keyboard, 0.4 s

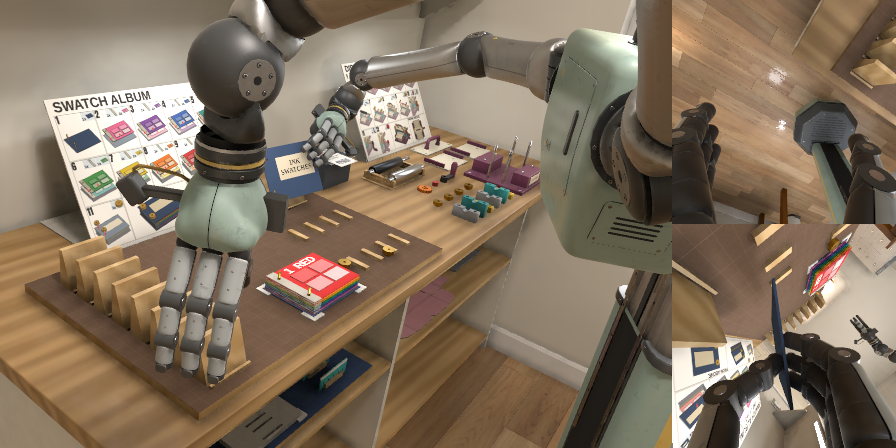R 6 459 1310, -34 38 -86, 65 -57 -51, 0, tips 0 -9 144, 23 7 147, 0 7 147, -23 7 146. L -64 341 488, 0 100 0, 16 0 99, 126, tips 0 76 145, 23 -74 147, 0 -74 147, -23 -74 147. Base. Camera 610, 6 43 90, 99 -14 0

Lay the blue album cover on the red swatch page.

R> d16 f13 s103 k12 e2 l17
